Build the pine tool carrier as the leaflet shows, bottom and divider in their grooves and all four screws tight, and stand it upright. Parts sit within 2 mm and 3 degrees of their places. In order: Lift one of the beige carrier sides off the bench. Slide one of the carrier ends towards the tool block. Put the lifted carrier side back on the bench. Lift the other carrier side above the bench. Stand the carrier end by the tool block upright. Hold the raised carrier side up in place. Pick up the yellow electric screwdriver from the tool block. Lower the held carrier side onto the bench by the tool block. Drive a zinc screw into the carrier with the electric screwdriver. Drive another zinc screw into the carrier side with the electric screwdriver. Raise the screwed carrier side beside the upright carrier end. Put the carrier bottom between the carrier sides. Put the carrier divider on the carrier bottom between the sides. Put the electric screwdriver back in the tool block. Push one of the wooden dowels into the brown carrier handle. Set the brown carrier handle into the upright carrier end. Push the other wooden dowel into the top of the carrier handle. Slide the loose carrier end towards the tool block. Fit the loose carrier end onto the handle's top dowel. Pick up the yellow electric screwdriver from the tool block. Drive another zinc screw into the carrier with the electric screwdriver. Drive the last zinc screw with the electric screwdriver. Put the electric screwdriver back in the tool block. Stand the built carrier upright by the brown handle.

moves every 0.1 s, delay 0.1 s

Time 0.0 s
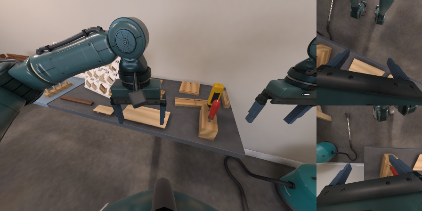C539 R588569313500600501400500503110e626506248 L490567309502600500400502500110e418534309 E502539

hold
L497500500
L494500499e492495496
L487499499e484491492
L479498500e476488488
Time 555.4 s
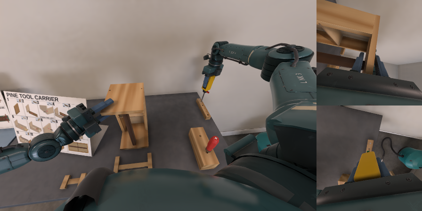C545 R580606401502600498587499550042e590538328 L459577330564501577498400503032e375550236 E474545

hold
hold
hold
hold
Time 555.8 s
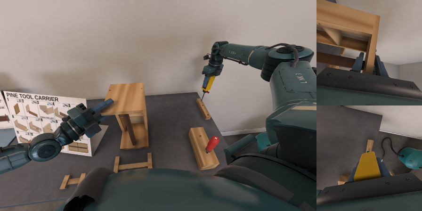C545 R580606401502600498587499550042e590538328 L459577330564501577498400503032e375550236 E474545

hold
hold
hold
hold
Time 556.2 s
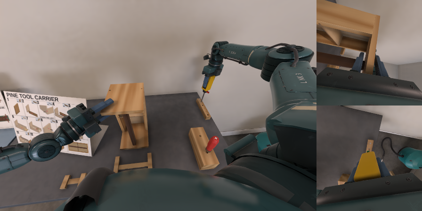C545 R580606401502600498587499550042e590538328 L459577330564501577498400503032e375550236 E474545

R500501500
hold
R500500500
R500499500
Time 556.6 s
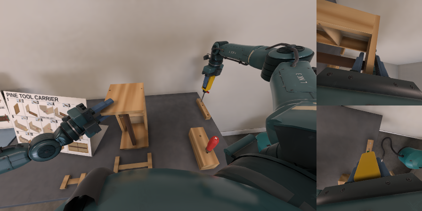C545 R580606401502600498587500550042e590538327 L459577330564501577498400503032e375550236 E474545

hold
hold
hold
hold
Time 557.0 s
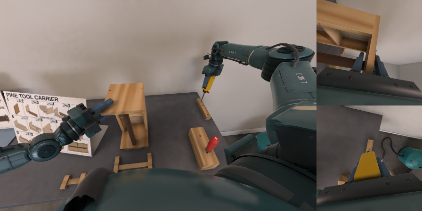C545 R580606401502600498587500550042e590538327 L459577330564501577498400503032e375550236 E474545

hold
hold
hold
hold
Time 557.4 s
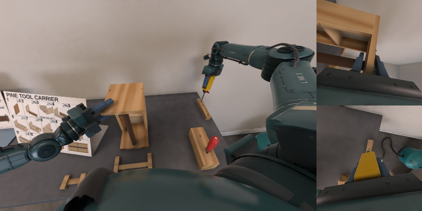C545 R580606401502600498587500550042e590538327 L459577330564501577498400503032e375550236 E474545

hold
hold
R500500500
hold
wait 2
